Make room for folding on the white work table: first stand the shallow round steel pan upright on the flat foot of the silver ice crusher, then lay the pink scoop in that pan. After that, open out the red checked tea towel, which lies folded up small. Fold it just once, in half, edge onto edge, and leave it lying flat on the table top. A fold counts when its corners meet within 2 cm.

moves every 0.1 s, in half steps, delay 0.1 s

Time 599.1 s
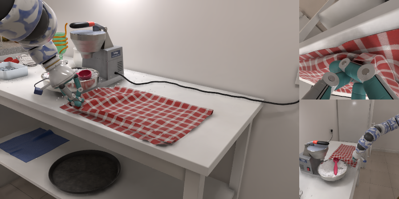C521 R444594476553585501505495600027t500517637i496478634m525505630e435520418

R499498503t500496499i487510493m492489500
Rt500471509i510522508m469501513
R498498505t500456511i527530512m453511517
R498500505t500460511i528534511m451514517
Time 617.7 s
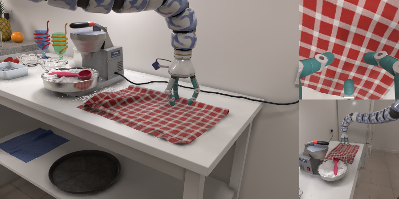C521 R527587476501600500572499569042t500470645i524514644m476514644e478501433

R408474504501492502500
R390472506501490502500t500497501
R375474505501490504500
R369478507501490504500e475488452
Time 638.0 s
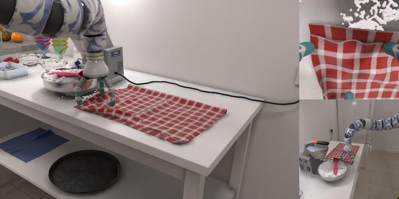C521 R457594489505600503588495547112t500435647i554531646m445532647e454514422

R506492498501486489500t500505500i489494500m510494500e492500490
R505492496502486489500t500507500i495497500m504498500e490504489
R505492496502486489500t500509500i496497500m504498500e492502488
R503490497501486489500t500510500m504498500
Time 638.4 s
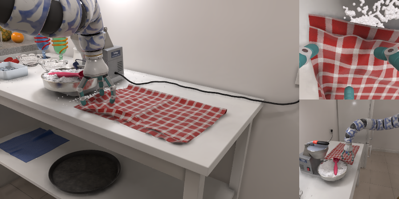C521 R459592489511599504584489554092t500442647i544525646m455526647e452514420

R503492497501484489500t500498500m502499500
R503492497501484489500t500506499i487492498m513492498e492500490
R505494496501484489500t500504500i499500500m501499500e489506487
R506492494501486489500
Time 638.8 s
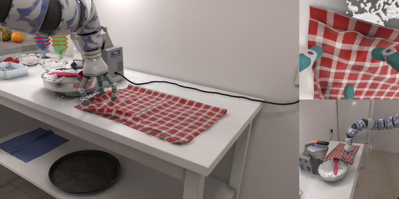C521 R460591488516599506578484561075t500449646i536521646m462522646e451514419

R504494494501486489500t500502500e488508485
R505492496501486489500t500501500e488508485
R505492496501486489500e486510484
R505492496502486489500i501500500e488508485
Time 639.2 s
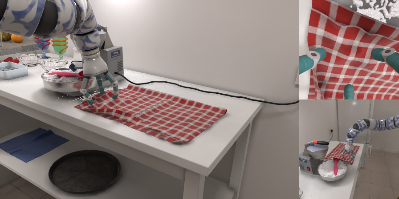C521 R461590488521597507571479567080t500452646i541524646m459524647e449515417

R505492496502486489500e492500484
R505492496501486489500e495496485
R506492498501486489500e495496487
R508496497501486491500e495502485
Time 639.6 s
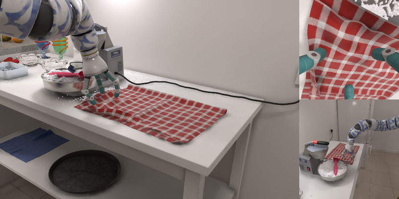C521 R463589487527596510564474573080t500452646i541524646m458524647e448515414

R509504495501488491500e492508482
R511516490e490518482
R511524488
R509526489
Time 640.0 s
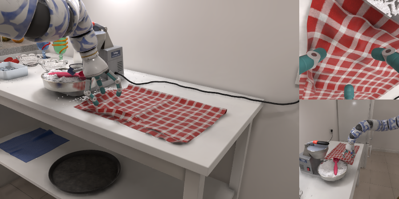C521 R465591486530595512559472576080t500452646i541524646m458524647e447517412

R506518494
hold
hold
R497500499
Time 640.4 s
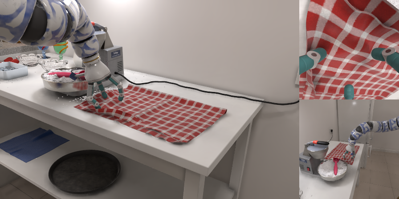C521 R466593485530595512559471576080t500452646i541524646m458524647e447518411

hold
hold
R508500493
R518500485
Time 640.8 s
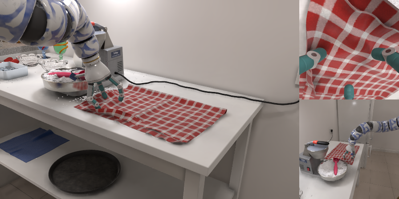C521 R466593485530595512559471576080t500452646i541524646m458524647e447518411

R528500478e502504476
R533500474e495514474
R535500473e497512472
R537500472
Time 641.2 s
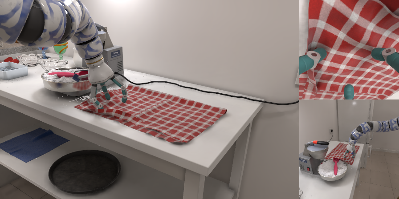C521 R471594482530595512559471576080t500452646i541524646m458524647e447520407

R537498472
R537498472
R537498472
R539498472e504500475
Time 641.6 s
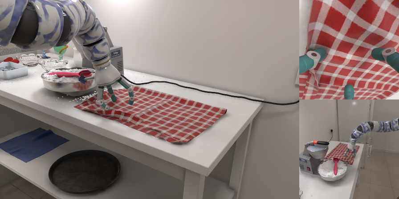C521 R478594477530595512559471576080t500452646i541524646m458524647e449519403

R540498474e498510477
R538498474e498508477
R538500474e505502477
R537498472
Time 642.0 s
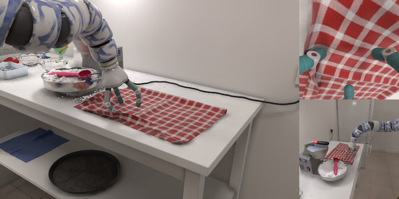C521 R484594473530595512559472576080t500452646i541524646m458524647e449520400

R539498472
R537498472
R537498472
R537498472e504502480
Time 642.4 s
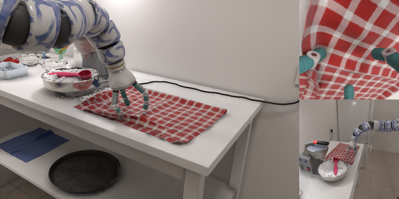C521 R490594469530595512559471576080t500452646i541524646m458524647e451518396

R537498472e496510482
R537498472e499510484
R537498472
R536498470
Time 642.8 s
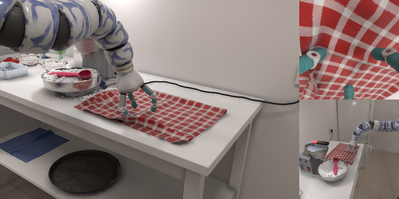C521 R497594463530595512559471576080t500452646i541524646m458524647e451519394

R534498471
R531498474
R523498481
hold
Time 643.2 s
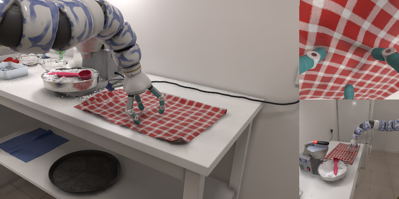C521 R503594460530595512559471576080t500452646i541524646m458524647e453518391

hold
hold
hold
hold
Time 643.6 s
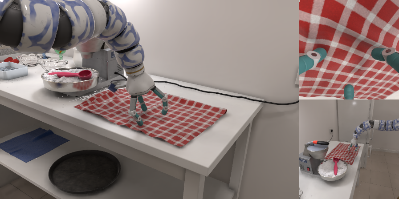C521 R504594459530595512559471576080t500452646i541524646m458524647e453518391

hold
hold
hold
hold
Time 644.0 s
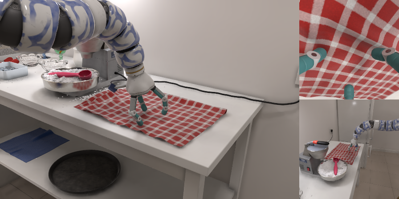C521 R504594459530595512559471576080t500452646i541524646m458524647e453518391

hold
hold
hold
hold
